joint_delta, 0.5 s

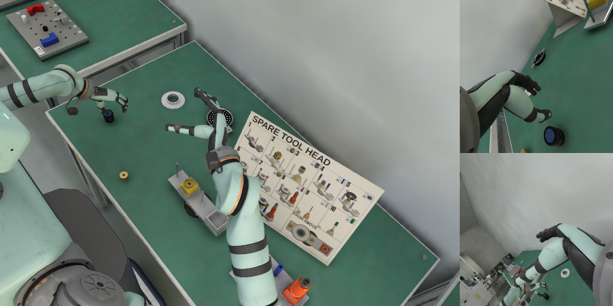R joints 43 56 -16 129 -93 36 -112, 377 -55 518, -31 95 -2, 95 31 9, 81, tips 13 -10 103, 18 89 104, 3 90 105. L joints -7 49 1 116 70 -62 8, 399 354 106, 15 -2 -99, -91 40 -15, 43, tips 13 -12 104, 20 -67 105, 5 -67 105. Torso joints 326. Base. Camera 92 -428 1080, 42 36 -83, 75 -66 10

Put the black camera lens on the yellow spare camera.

R499500500500500500500500 L518519504410503455580501t500500500m500499500 B500500500
